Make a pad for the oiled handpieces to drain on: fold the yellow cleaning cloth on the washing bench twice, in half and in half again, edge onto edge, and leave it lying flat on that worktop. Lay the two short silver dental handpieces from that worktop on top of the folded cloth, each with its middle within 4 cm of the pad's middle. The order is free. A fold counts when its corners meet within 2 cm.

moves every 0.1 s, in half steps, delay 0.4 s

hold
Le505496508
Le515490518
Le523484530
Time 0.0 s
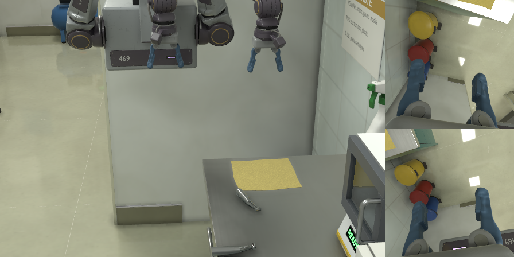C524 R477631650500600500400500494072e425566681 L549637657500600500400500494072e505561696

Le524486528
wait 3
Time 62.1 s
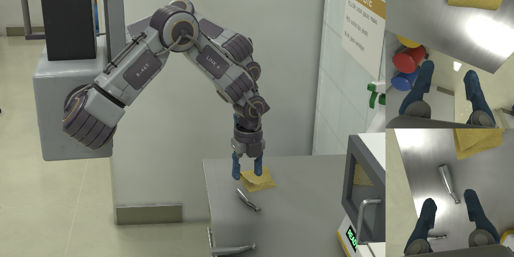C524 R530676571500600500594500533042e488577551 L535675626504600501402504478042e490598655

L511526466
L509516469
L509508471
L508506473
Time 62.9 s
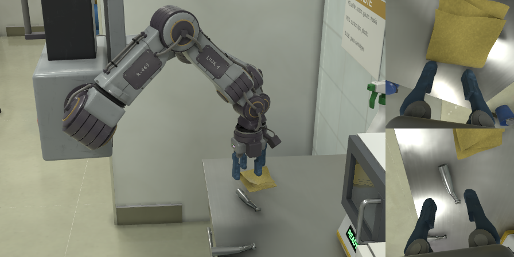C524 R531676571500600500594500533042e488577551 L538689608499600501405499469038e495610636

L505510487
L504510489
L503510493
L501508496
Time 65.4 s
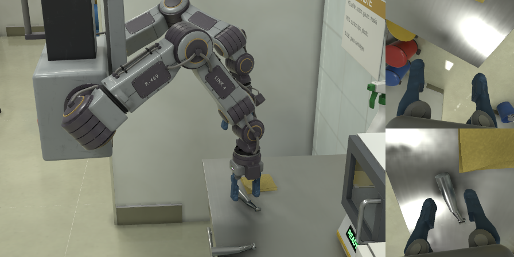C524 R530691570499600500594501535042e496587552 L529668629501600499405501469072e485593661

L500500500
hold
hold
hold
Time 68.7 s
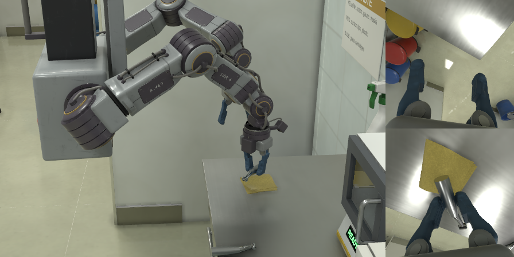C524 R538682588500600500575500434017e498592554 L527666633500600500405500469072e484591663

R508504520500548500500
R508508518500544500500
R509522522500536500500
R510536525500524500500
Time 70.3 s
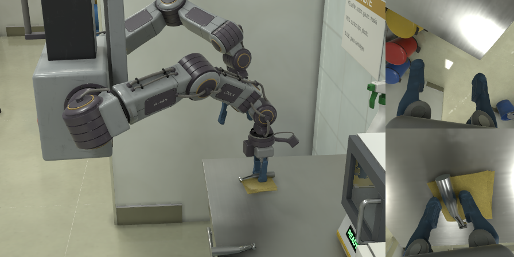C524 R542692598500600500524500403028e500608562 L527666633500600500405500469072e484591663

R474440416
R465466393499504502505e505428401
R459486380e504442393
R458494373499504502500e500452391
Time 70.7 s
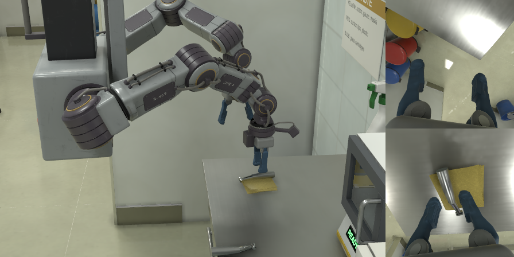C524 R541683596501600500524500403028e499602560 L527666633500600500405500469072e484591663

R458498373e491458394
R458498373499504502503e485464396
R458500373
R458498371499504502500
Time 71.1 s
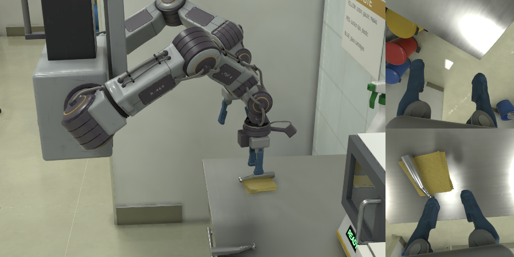C524 R536677579501600500522500402033e499589545 L527666633500600500405500469072e484591663

R458500371499504502500
R458498371497504501504
R456500372497504501500
R457498375497504501500
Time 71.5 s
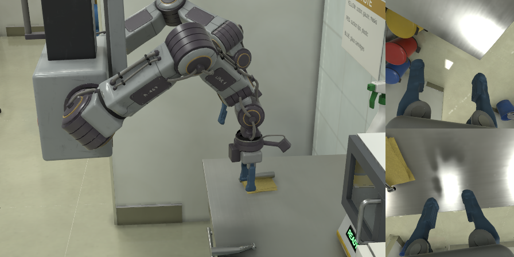C524 R529676558501600501520500402036e497582527 L527666633500600500405500469072e483591663

R460500385499504502500
R467500400
R474502420499502502500
R480500439499502502503
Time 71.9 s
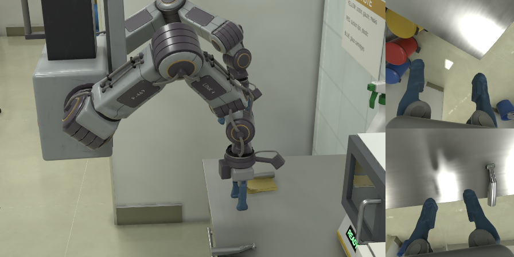C524 R523676537501600500518500402040e491578511 L527666633500600500405500469072e484591663

R486500463499502502503
R492500482497502501503
hold
hold
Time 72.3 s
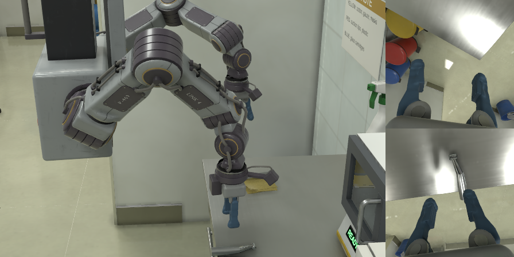C524 R517676521500600501517500401040e483577499 L527666633500600500405500469072e484591663

R500500500500500500500
hold
hold
hold
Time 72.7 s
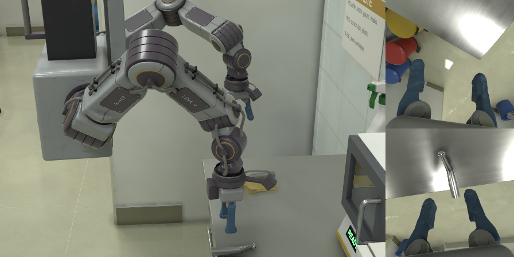C524 R516676518500600500516500401043e481577496 L527666633500600500405500469072e484591663

R502526494500504500500e514520490
R503554491500508500500
R503574491500508500500
R503578493501506498500
R500568496501504498500
R499554497
R500532500
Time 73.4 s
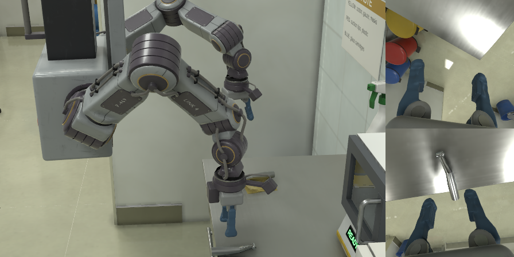C524 R516679517500600500514500401043e483580496 L527666633500600500405500469072e484591663

hold
R500504500
R500500500500500500465
hold
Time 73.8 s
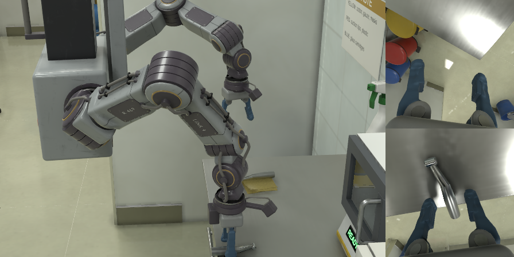C524 R517691516500600500511500401043e489587495 L527666633500600500405500469072e484591663

hold
hold
hold
hold
hold
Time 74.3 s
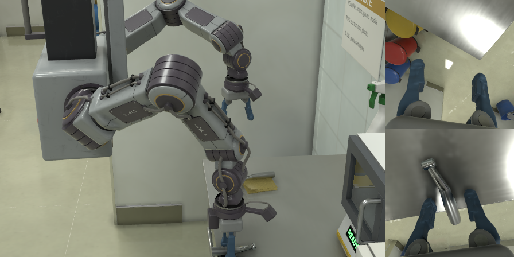C524 R517693516500600500511500401043e490588496 L527666633500600500405500469072e484591663

hold
hold
hold
R500472500
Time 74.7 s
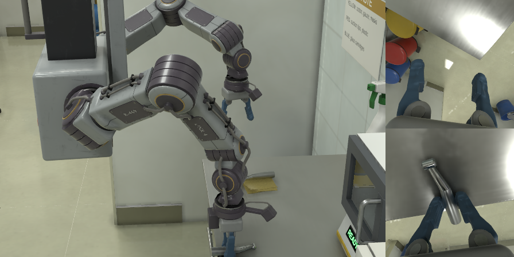C524 R517693516500600500511500401018e490588496 L527666633500600500405500469072e484591663

R502442505
R509422527500498500500
R519426556
R529450588500496500500
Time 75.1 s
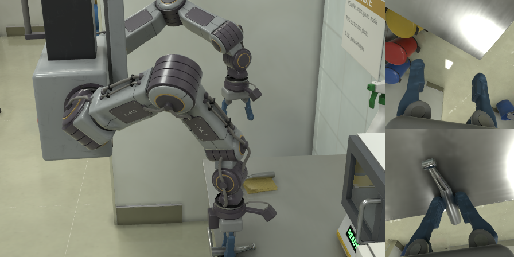C524 R517693516500600500511500401017e490588496 L527666633500600500405500469072e484591663

R536474610500494500500
R538492621500492500500
R537498625
R537500625502494501500
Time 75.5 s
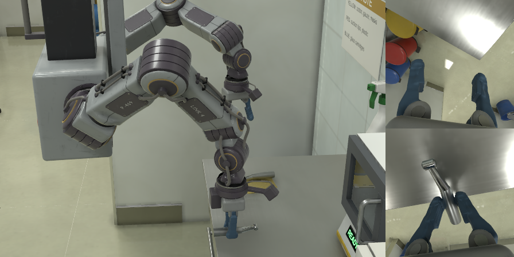C524 R518681521500600500512500401017e486581497 L527666633500600500405500469072e484591663

R539500625502494501500
R539500625502492501500
R539500625501492498500
R539500625501492498500
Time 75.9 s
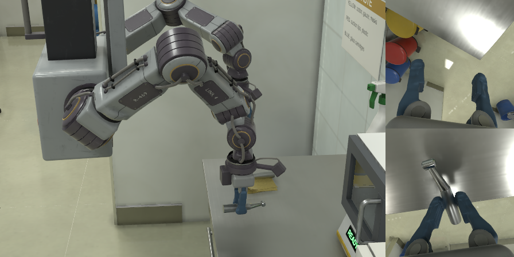C524 R525679541500600499515499401017e493580512 L527666633500600500405500469072e484591663

R539502624501494498500
R539508624501494498500
R538518617501494498500
R528538590
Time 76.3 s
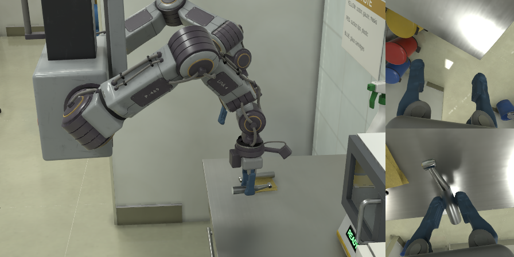C524 R531680562500600499519499402017e498583528 L527666633500600500405500469072e484591663

R519556556
R510562525
R505556508501500498510
R502536501501500498509
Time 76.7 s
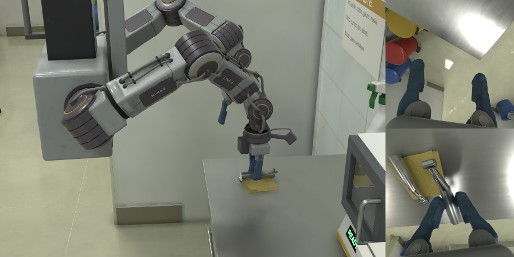C524 R537681582499600499523499403017e500590545 L527666633500600500405500469072e484591663

hold
R501506498
hold
hold
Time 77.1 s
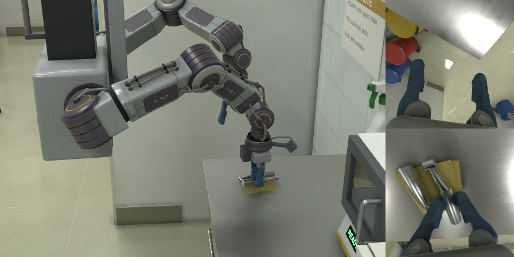C524 R539691587500600499523499403019e502600552 L527666633500600500405500469072e484591663

hold
hold
hold
R500472500
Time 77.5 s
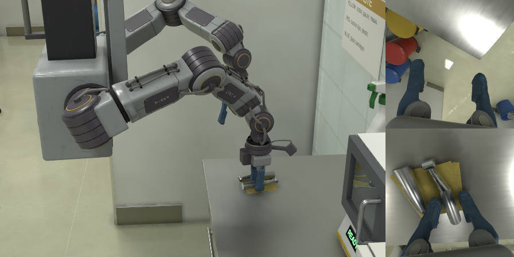C524 R539692587500600500523499403026e502601553 L527666633500600500405500469072e484591663

R501444498500500500506
R499412487
R496400471502500501526
R490402447e480426439
R487412427499500502535
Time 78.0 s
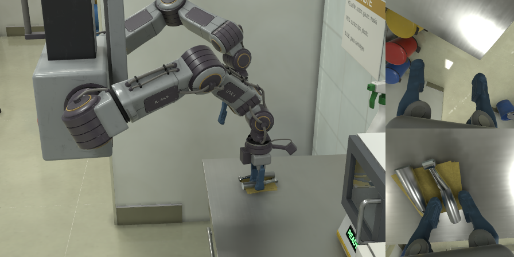C524 R539690587501600500523499403026e502601552 L527666633500600500405500469072e484591663

R484430422
R487444427499500502526
R488458440
R492468454
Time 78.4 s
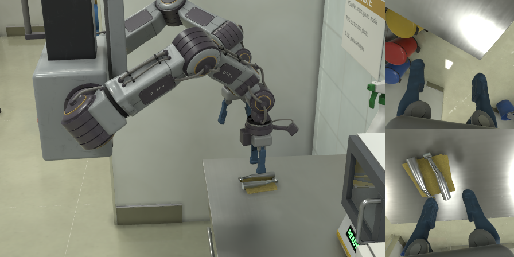C524 R538675581501600500523500403042e499589547 L527666633500600500405500469072e484591663

R493480472
hold
hold
hold
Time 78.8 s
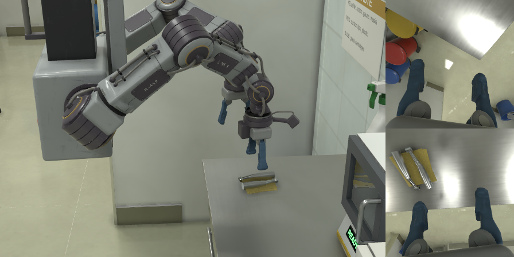C524 R536665570501600500523500403072e495580535 L527666633500600500405500469072e483591663

hold
hold
hold
hold
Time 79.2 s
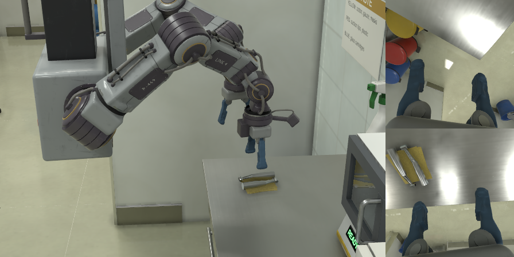C524 R535663567500600500523500403072e494578533 L527666633500600500405500469072e483591663

hold
hold
hold
hold
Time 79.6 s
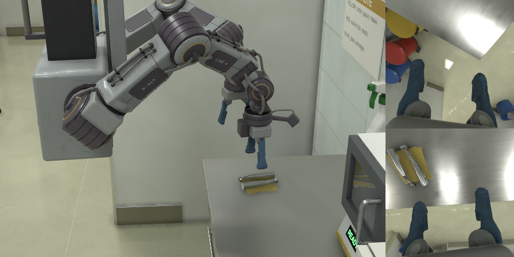C524 R535663567500600500523500403072e494578533 L527666633500600500405500469072e483591663

hold
hold
hold
hold
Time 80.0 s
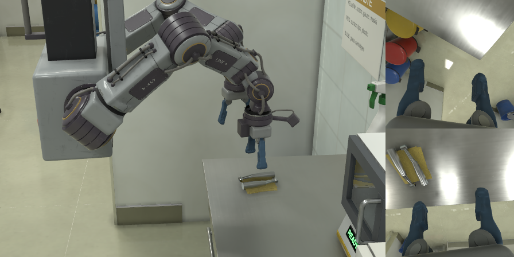C524 R535663567500600500523500403072e494578533 L527666633500600500405500469072e483591663

done
